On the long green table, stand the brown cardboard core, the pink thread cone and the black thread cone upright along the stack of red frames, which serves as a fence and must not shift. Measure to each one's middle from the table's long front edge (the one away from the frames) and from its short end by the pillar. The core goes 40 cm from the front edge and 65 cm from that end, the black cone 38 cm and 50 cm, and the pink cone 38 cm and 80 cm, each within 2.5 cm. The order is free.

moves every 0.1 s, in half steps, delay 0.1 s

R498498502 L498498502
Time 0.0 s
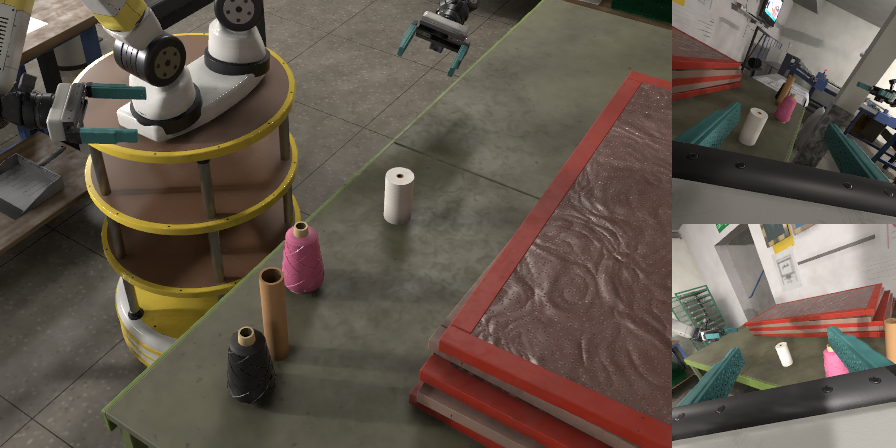C542 R411708555600507504504509400110e368644612 L549733642462507408409477536110e514668726

R503502494500504502500
R511506484499510504500
R523510468498516508500
R534514451498524512500
R540516440497528516500
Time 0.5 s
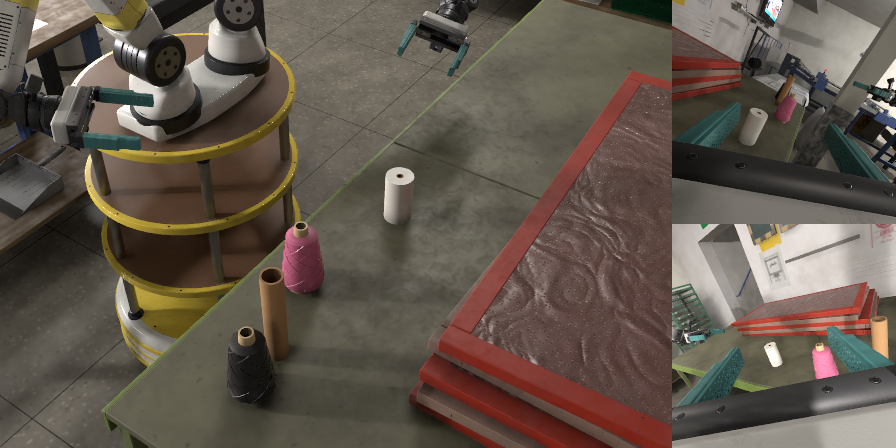C542 R414709551599510498497509400110e370643613 L549733642462507408409477535110e514668726

R543518435497530516500
R546518431499532516500
R546518429501534516500
R548516430501534516500
R548518428503534515500
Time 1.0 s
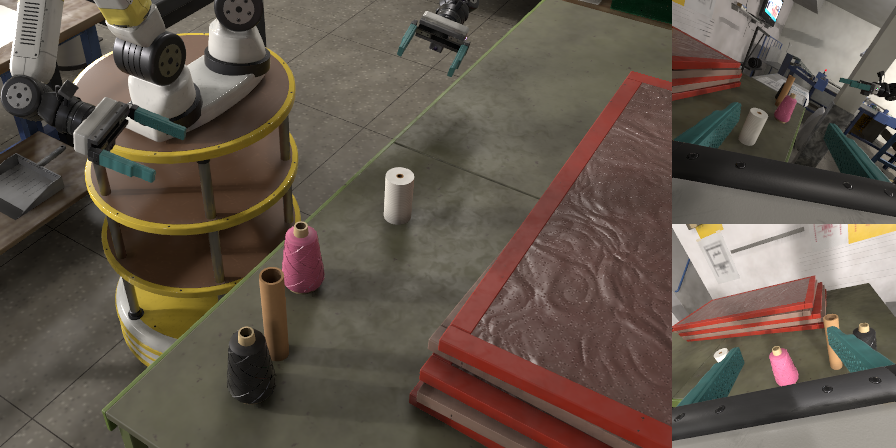C542 R428715531591525468466505406110e377639617 L549733642462507408409477535110e514668726

R548518428506534513500
R548518428506534513494
R550518430508532514500
R549520434510532514485
R551520438511532514500
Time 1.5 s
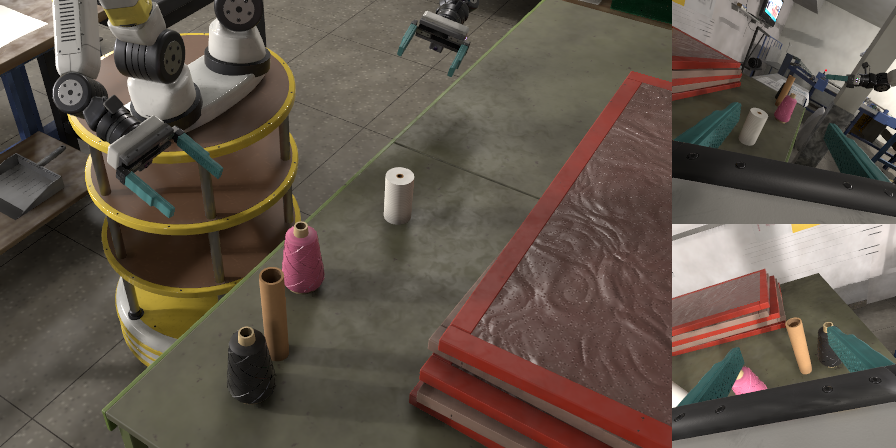C542 R442720511575539446440504420110e382639617 L549733643462507408409477535110e514668726

R550520442514532513483
R549520448514532513500
R546520454516532513487e513516462
R544520462516530511500
R539520465518530512500
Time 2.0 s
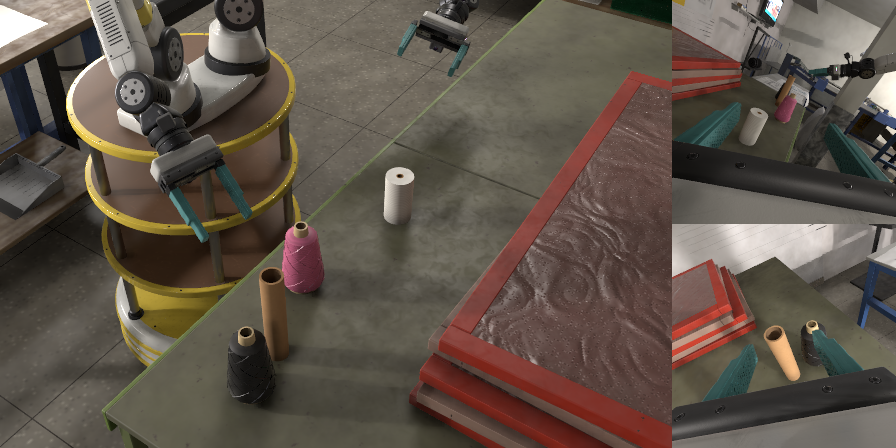C542 R455726496552554434419505441074e386641609 L549733643462507408409477535110e514668726

R542520473518528512500
R537518477518528512500
R534516482518528512500
R531516488518528512500
R530514494518526512500
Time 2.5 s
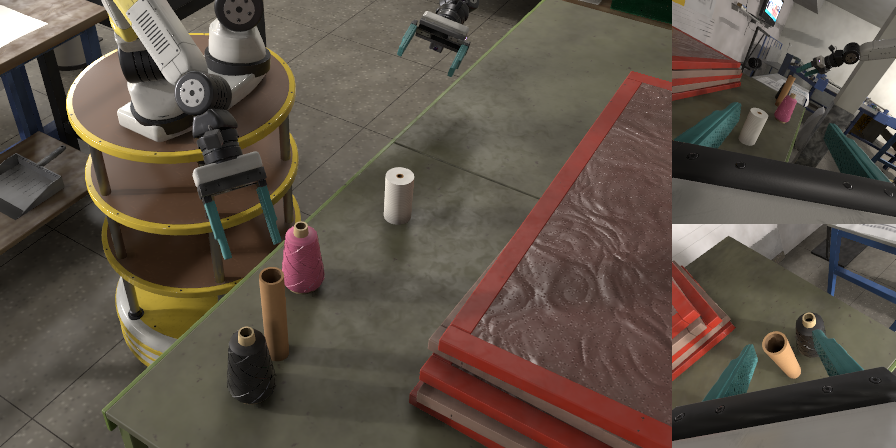C542 R465732490530569434407505463074e395647597 L549733642462507408409477535110e514668726

R523512498518524512500
R516508503515520509500
R509506506511514506500
R503502505507508503500
hold
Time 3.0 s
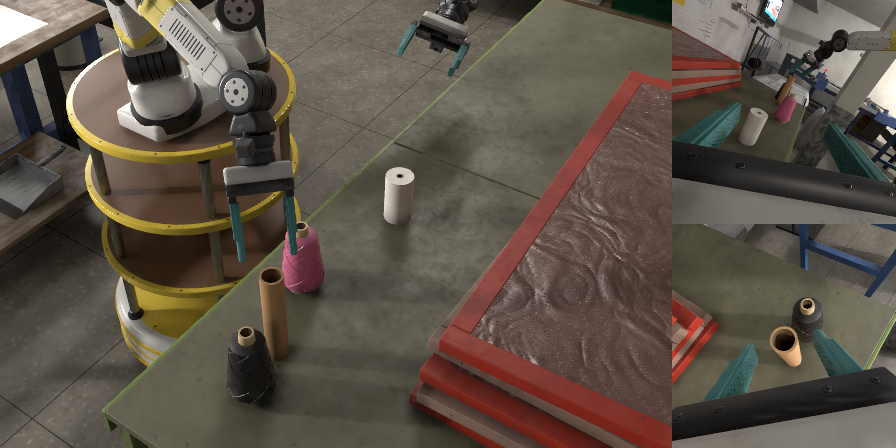C542 R471735489511580441402500482074e404653589 L549733643462507408409477535110e514668726

R498498502500502500500
hold
hold
R500512498
R502532492
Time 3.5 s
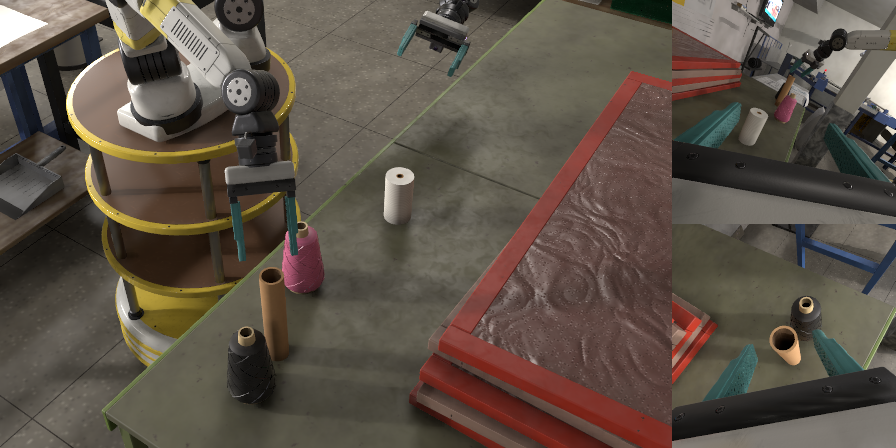C542 R471735489509581442401500484074e405654589 L549733643462507408409477535110e514668727

R501556484
R503574476
R503582474
R502580478
R501566484
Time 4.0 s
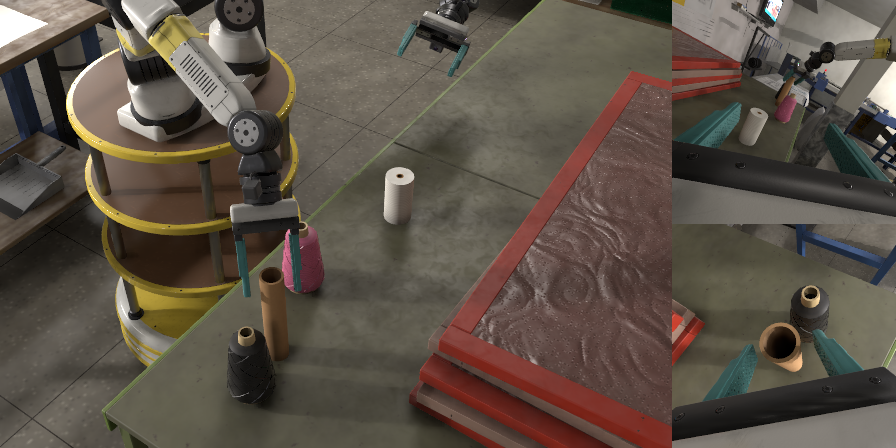C542 R472754484509581443401500484074e409661581 L549733642462507408409477535110e514668726

R500548490
R499524494
R498508498
hold
R500498502500500500465
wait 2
R498498502
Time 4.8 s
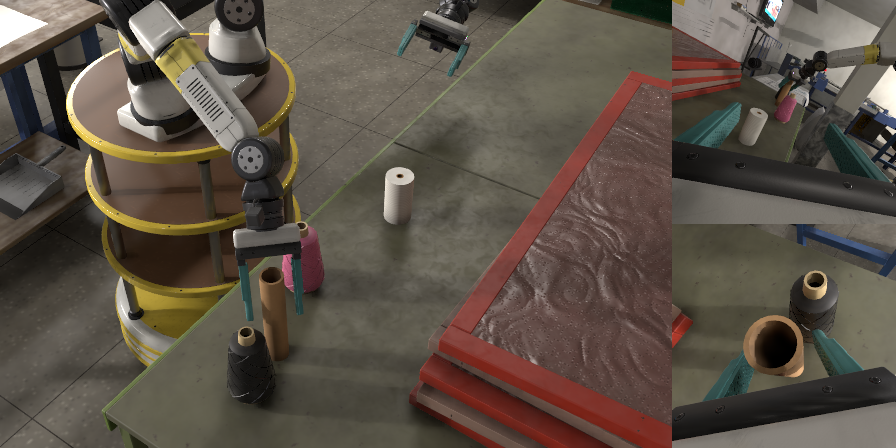C542 R473763481509581442401500484074e412666577 L549733643462507408409477535110e514668727

hold
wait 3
R498498502500500500497
hold
R497498504
R495496503
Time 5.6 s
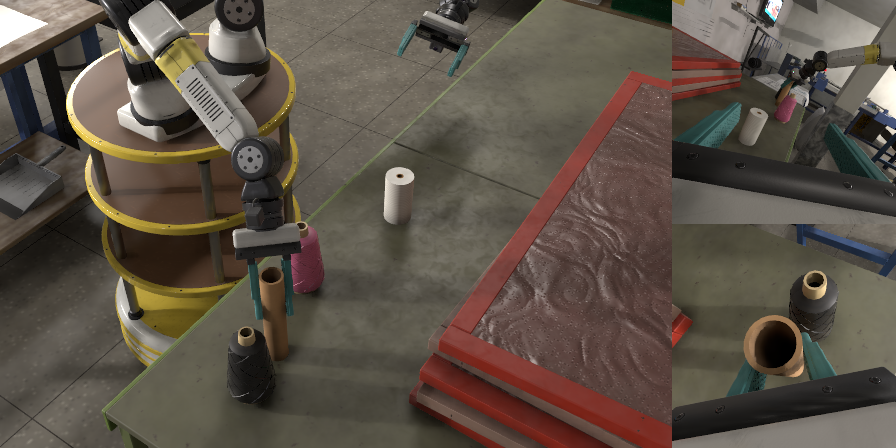C542 R473763481509581442401500484041e412666577 L549733642462507408409477535110e514668727

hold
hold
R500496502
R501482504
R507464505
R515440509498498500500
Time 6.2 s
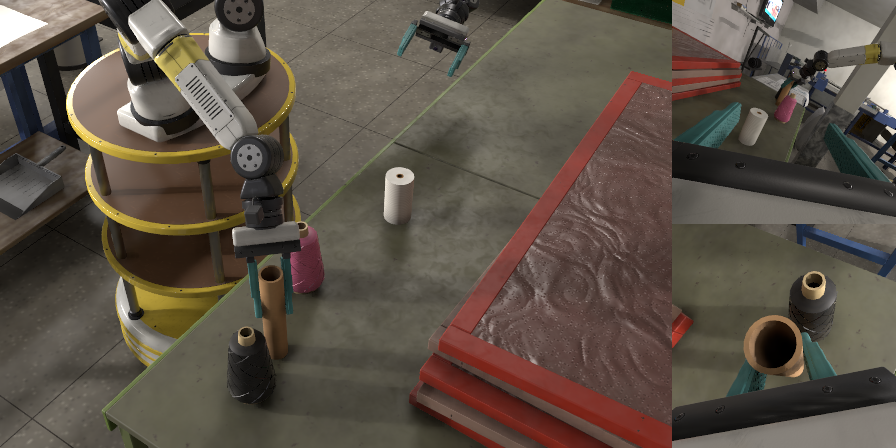C542 R472762482509581443401500484041e411665577 L549733642462507408409477535110e514668727

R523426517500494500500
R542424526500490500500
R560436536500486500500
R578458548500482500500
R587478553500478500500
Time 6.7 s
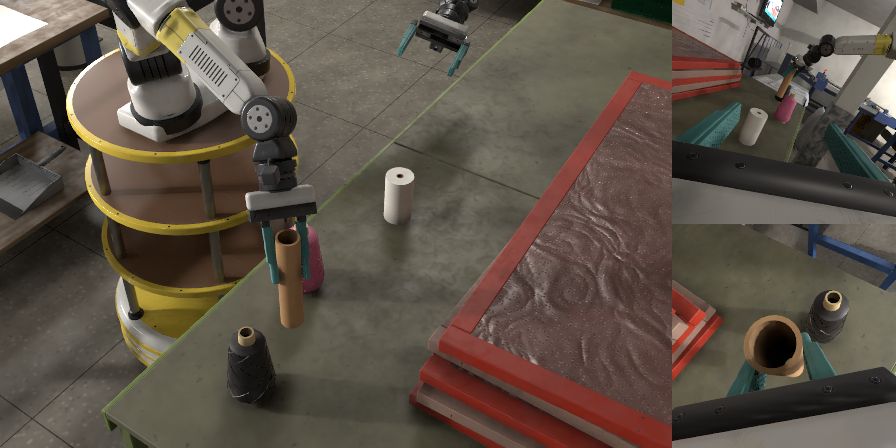C542 R482744487513581443403500477041e411660582 L549733643462507408409477535110e514668727

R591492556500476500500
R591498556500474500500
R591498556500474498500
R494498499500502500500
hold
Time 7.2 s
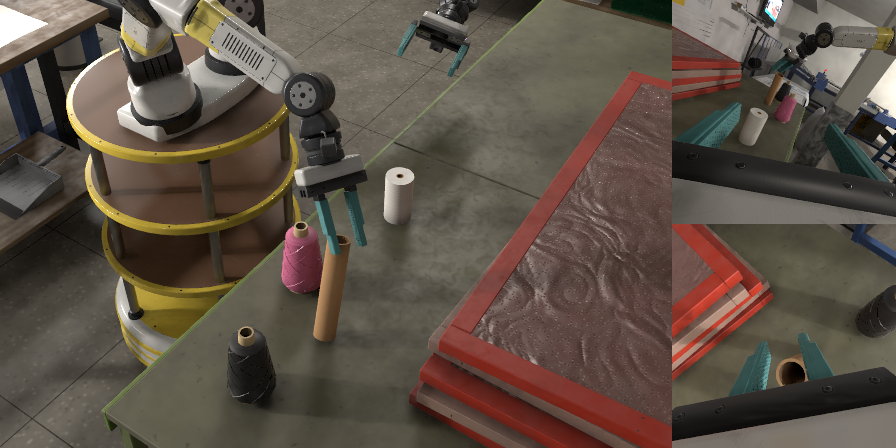C542 R507741502525581447410500456038e418661583 L549733643462507408409477535110e514668726

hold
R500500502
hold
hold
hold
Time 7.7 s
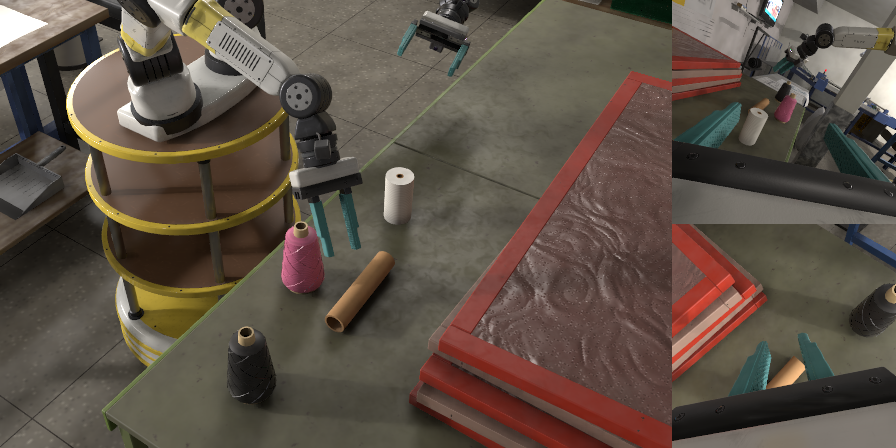C542 R502741499522581446408499461038e417661583 L549733643462507408409477535110e514668727

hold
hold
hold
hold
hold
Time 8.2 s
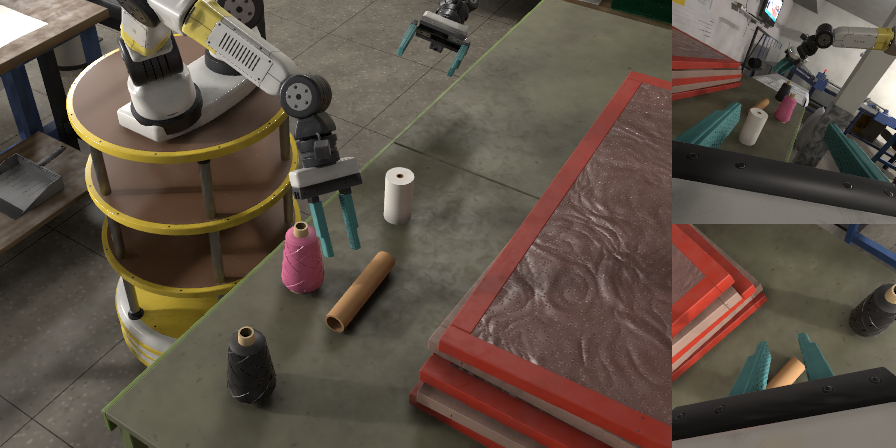C542 R502741499522581446408499461038e417660583 L549733643462507408409477535110e514668727

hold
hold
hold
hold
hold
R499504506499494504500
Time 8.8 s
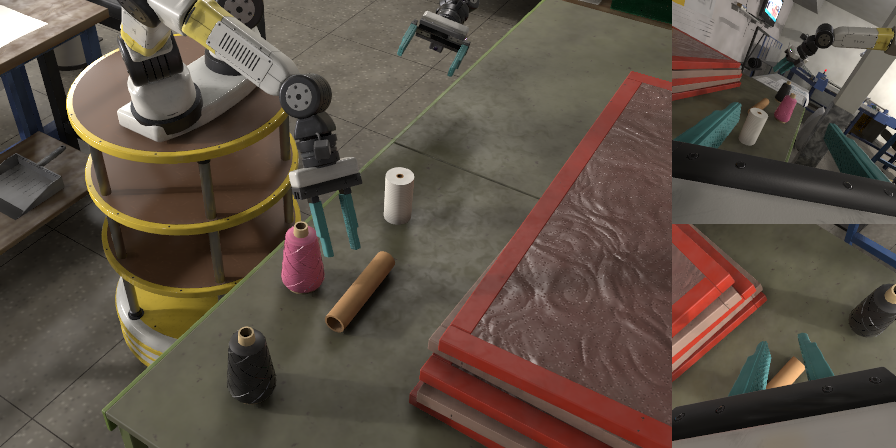C542 R502741499522581446408499461038e417660583 L549733643462507408409477535110e514668727

R502510511500488508500
R505516515501484515500
R505518515502478521505
R507518518502474523500
R505518517502474523500
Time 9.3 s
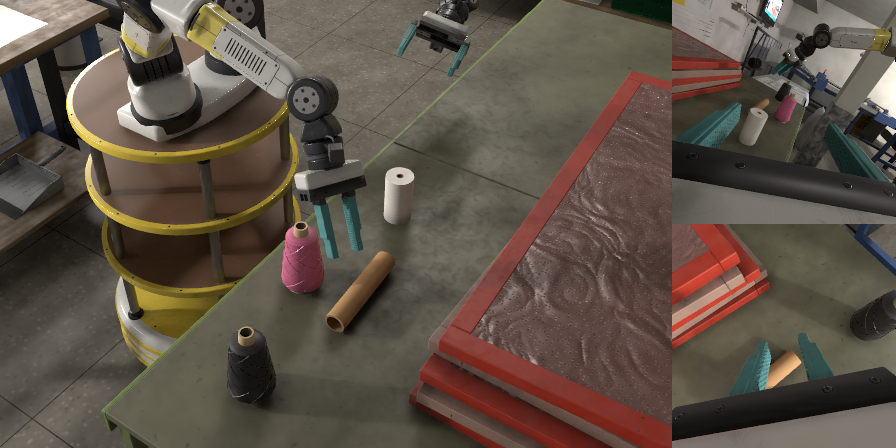C542 R503745501520584449414490450038e418663582 L549733643462507408409477535110e514668727

R505518515501474525500
R503514515503474525508
R503516515504474523500
R502514513502474523500
R504514513502474523500
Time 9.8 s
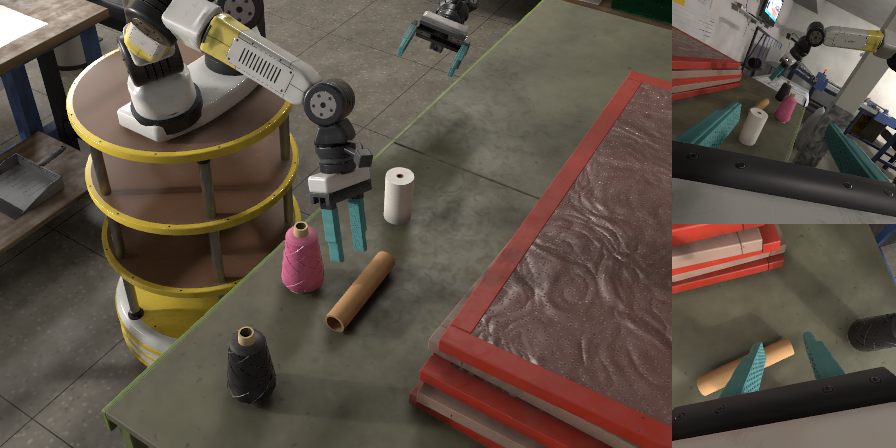C542 R505750505511589456435473429051e422667579 L549733643462507408409477535110e514668727

R504512513501474525509
R502512511501474525500
R500512510502474523500
R500512512502474523500
R502512513501474525508
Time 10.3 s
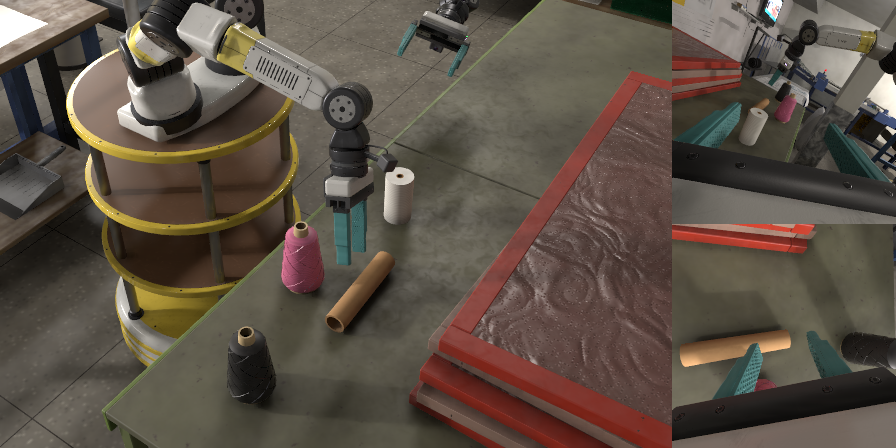C542 R506754508501591459463463415060e428672577 L549733643462507408409477535110e514668727

R502512511501474525500
R502512511502474523500
R500510510502476523500
R500512510501476525510
R502510511501474525500
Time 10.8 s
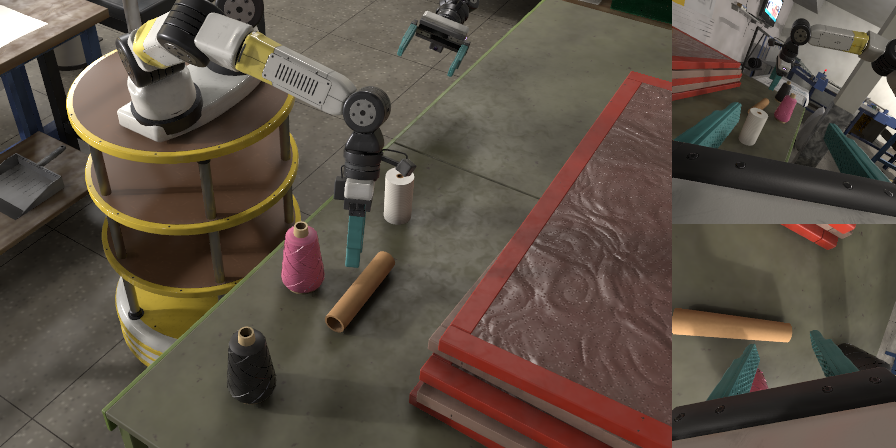C542 R507757511491591460493459409077e435677577 L549733643462507408409477535110e514668727

R502512511502474523500
R502510511502474523500
R500510508501474525500
R502510511501474525500
R500510510502474523500
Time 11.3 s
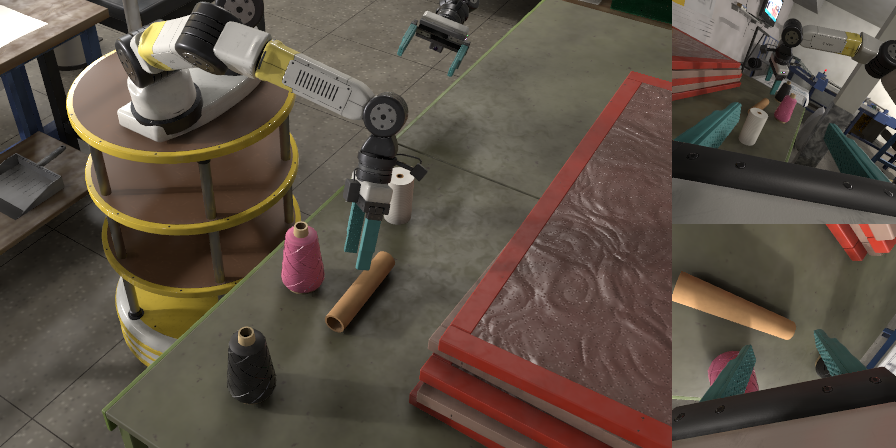C542 R508760513481589458522463410078e442682578 L549733643462507408409477535110e514668727

R502512511502474523500
R502512509501474525500
R502512509501474525500
R502512511504474523500
R502512511502474523500
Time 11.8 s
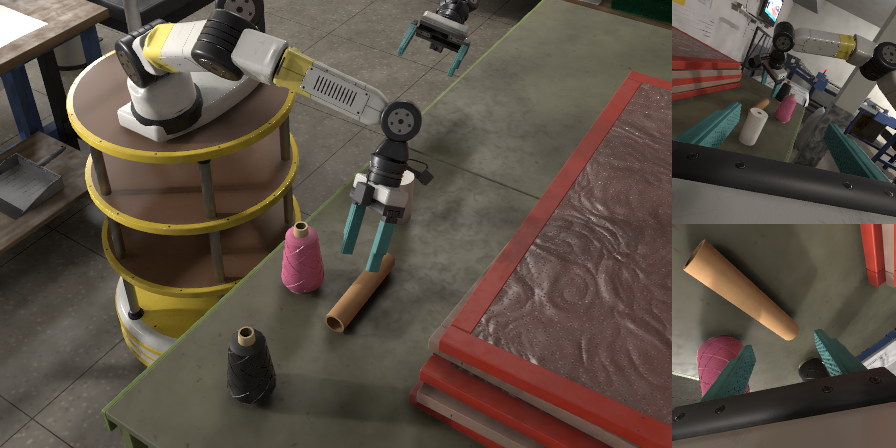C542 R509764516472584454551473419078e448686579 L549733643462507408409477535110e514668727

R504512511502474523500
R506514511501474525500
R506514511501474525500
R506516513502476523500
R504516513502478521500
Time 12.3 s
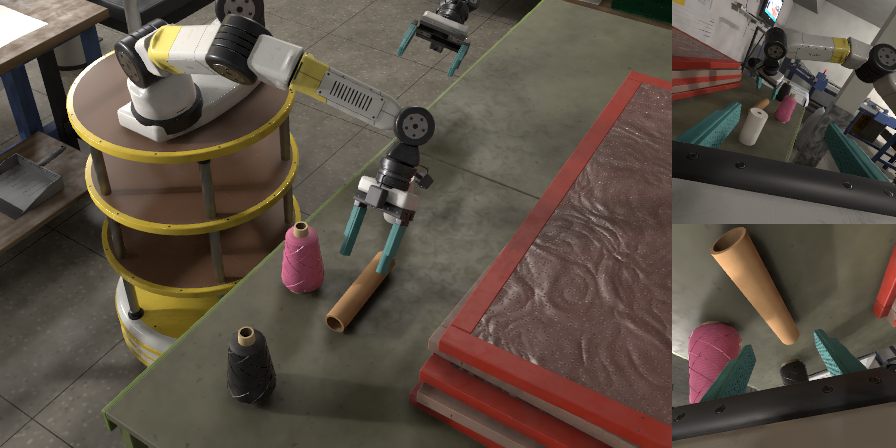C542 R512768519465578448576491436078e454690582 L549733643462507408409477535110e514668727

R506514513501482516500
R504510511500488510500
R499506504501494504500
hold
R498498500500500500500
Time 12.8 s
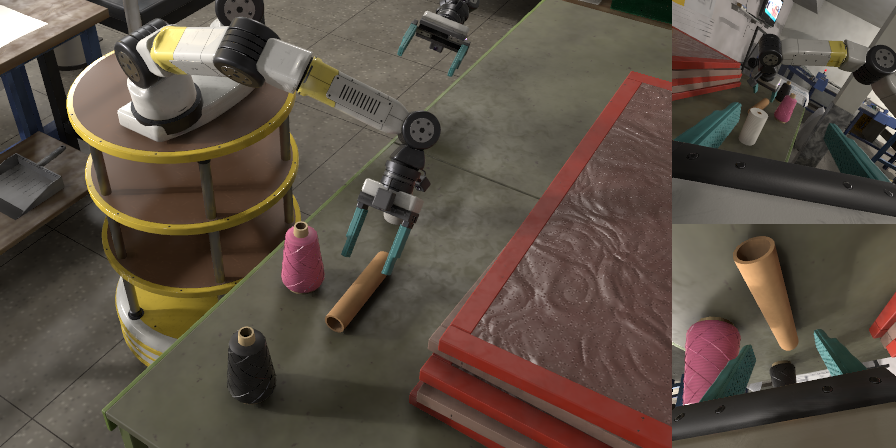C542 R513771521463575444584500445078e457692583 L549733643462507408409477536110e514668727

hold
R496502499
R489514494
R482530486500498500500
R479544480
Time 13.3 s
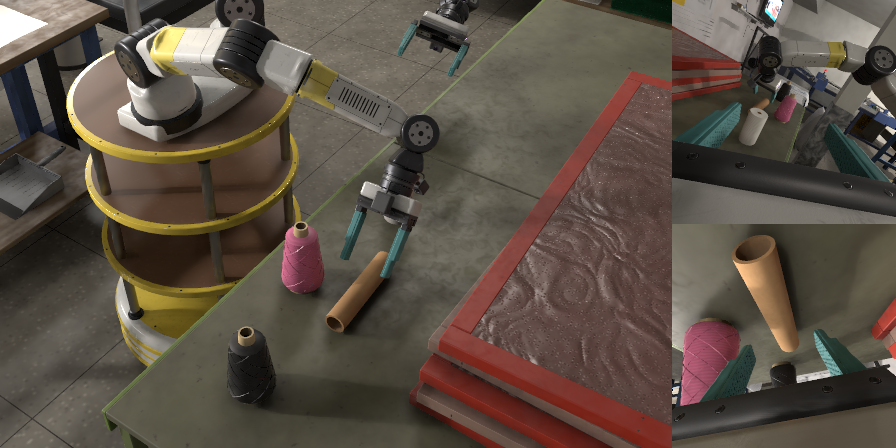C542 R512773520463574444584500445078e457693583 L549733643462507408409477536110e514668727

R480550478500498500500
R483548481
R485542485
R488532488
R492522490
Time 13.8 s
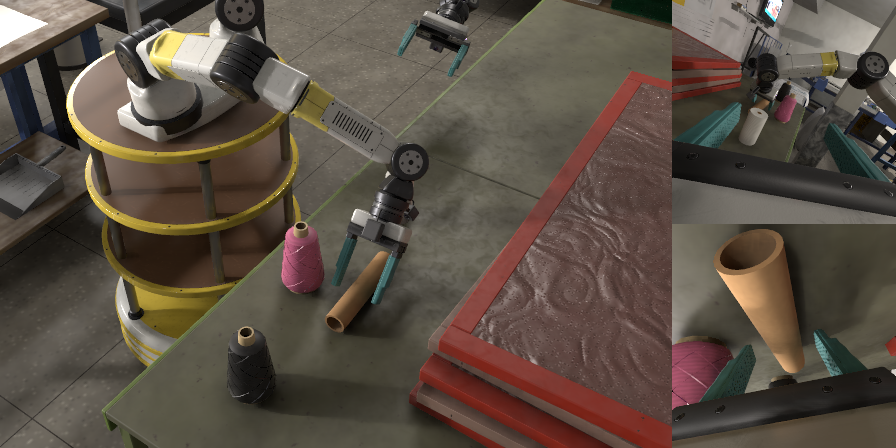C542 R508786515464574444584501446078e456698579 L549733643462507408409477535110e514668727

R495512495
hold
hold
R500496502500498498460
R500498502500498500460
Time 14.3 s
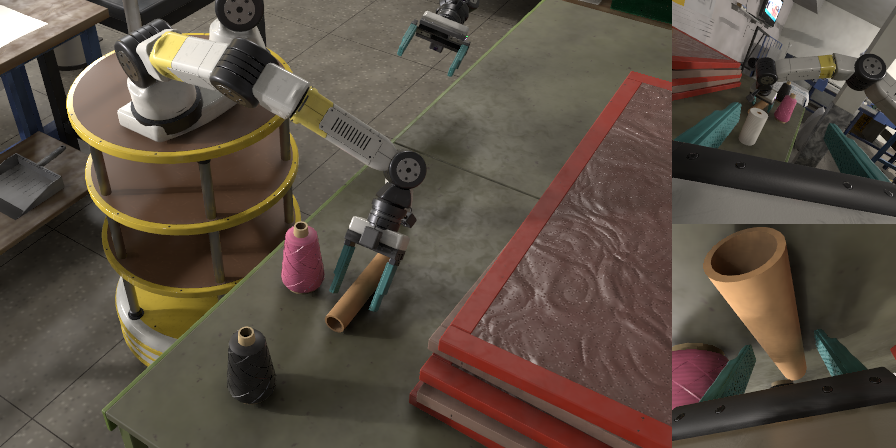C542 R507789514464574444585501447078e456700578 L549733643462507408409477536110e514668727

R498498502500500500460
hold
R496498499500500500465
hold
hold
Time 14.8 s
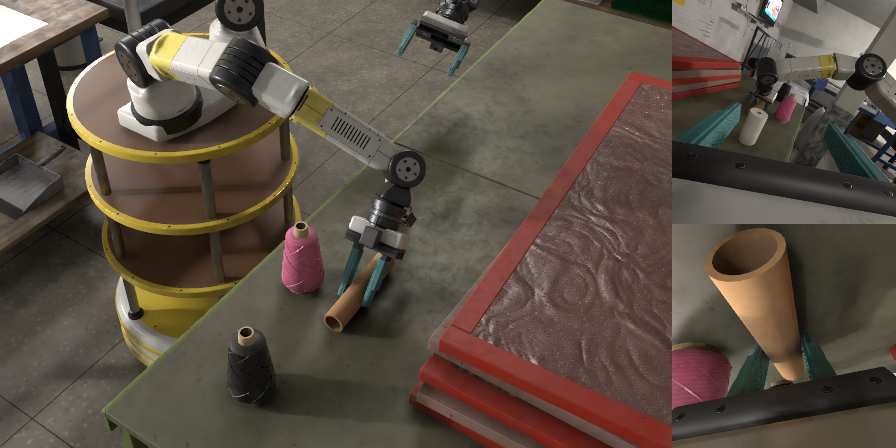C542 R507788514464575444585501447041e456700578 L549733643462507408409477536110e514668727

hold
R498498502500500500496
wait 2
R498480500
R500460500500502498500
R504442503501504494500
R507434503502508490500
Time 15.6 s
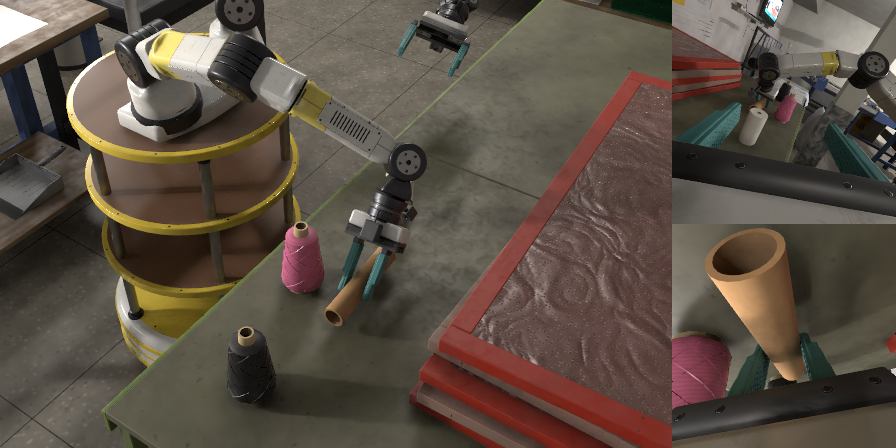C542 R508783514465575444584500446040e455697578 L549733643462507408409477536110e514668727

R511436504505514483500
R513446505507518475500
R514454503507518473500
R514458503507518473500
R515464505507520473500
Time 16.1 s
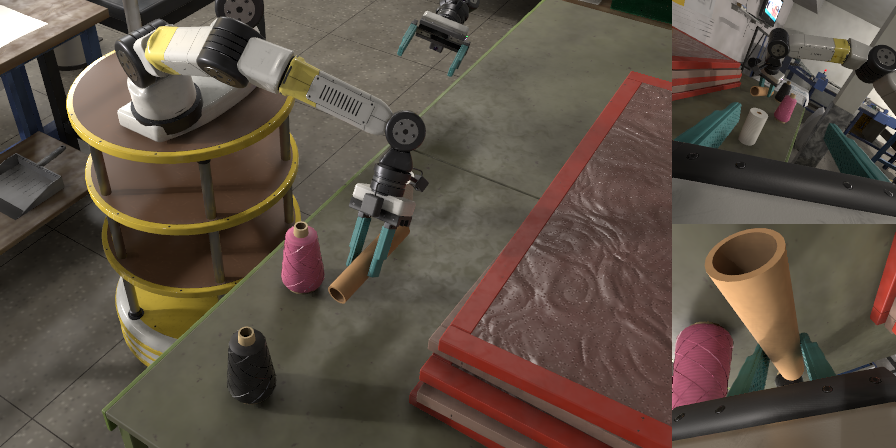C542 R511768515473584452575487435040e450690579 L549733643462507408409477536110e514668727

R517466505508520471500
R517470505508520471500
R521472508507518473500
R524474511507518473500
R524478513508520471500
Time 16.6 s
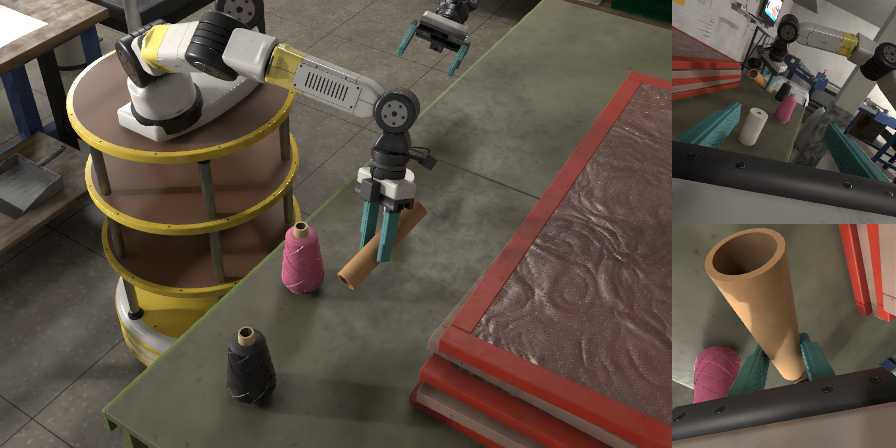C542 R517760516488592462556475421040e446686578 L549733643462507408409477536110e514668727

R526484515510520471500
R527486517509518473500
R529488518507518473500
R529490520508520471500
R529492520508520471500
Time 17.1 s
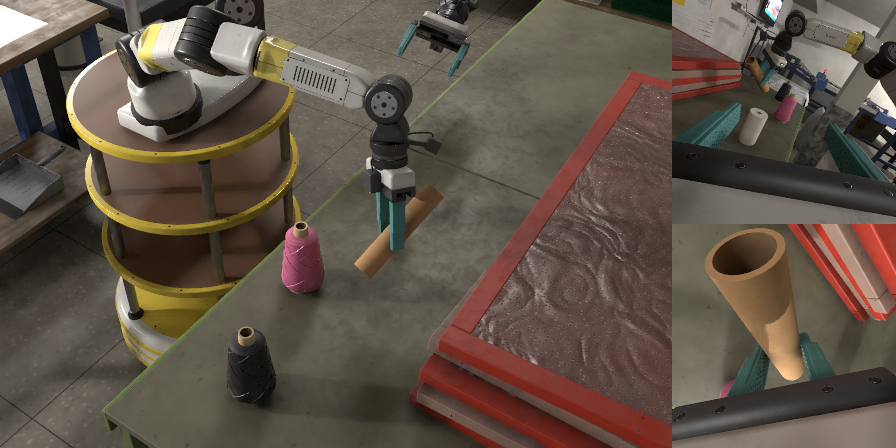C542 R526756521506595470533469411040e441683576 L549733643462507408409477536110e514668727

R529494520508518471500
R529496520508518471500
R527498519507520473500
R528500522507520473500
R528500522508518471500
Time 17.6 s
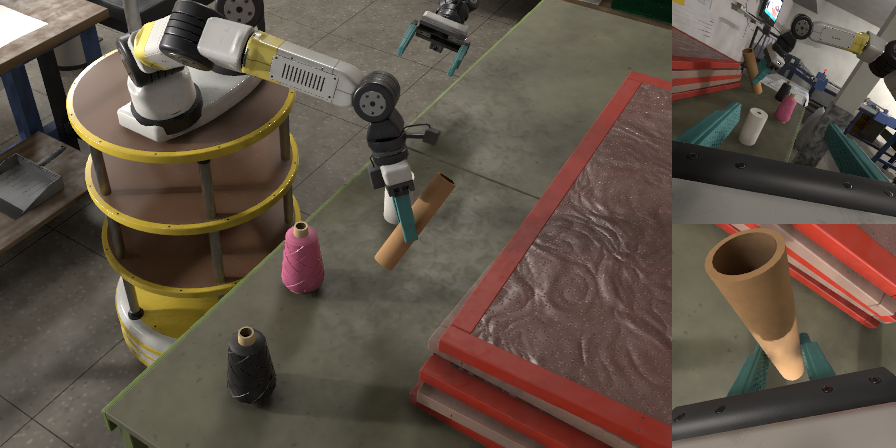C542 R533755525524593473510470405040e435679575 L549733643462507408409477536110e514668727

R529500520508518471500
R529500520508518471500
R530500522507520473500
R530498522507520473500
R533500521507518473500
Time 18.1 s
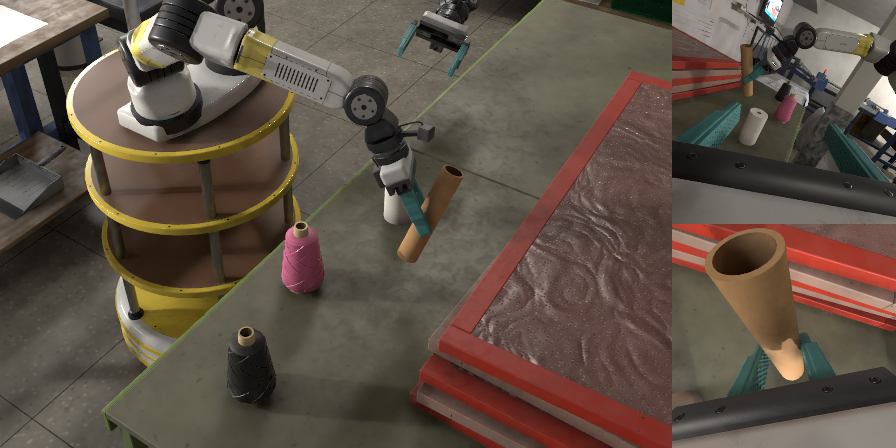C542 R543756531544586473483478404040e431676576 L549733643462507408409477536110e514668727

R533502519508518471500
R537502521508520471500
R539500522505520473500
R541504518505518473500
R544506515507516475500
